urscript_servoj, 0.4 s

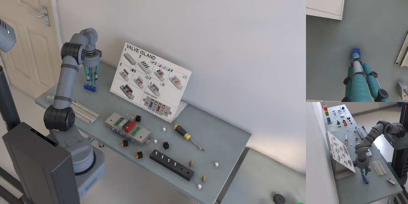R joints -67 41 48 64 -23 81 39, 540 348 929, 0 0 -100, -59 -81 0, 24. Torso joints 735. Base. Camera -434 -607 2087, 63 35 -69, 55 -83 7
servoj([-1.1636, 0.7081, 0.8371, 1.1173, -0.4034, 1.4109, 0.6797])
rq_move(208)
set_torso([0.735])
set_base([0.000, 0.000, 0.0000])

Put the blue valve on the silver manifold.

servoj([-1.1856, 0.7357, 0.8727, 1.1419, -0.3756, 1.3334, 0.7024])
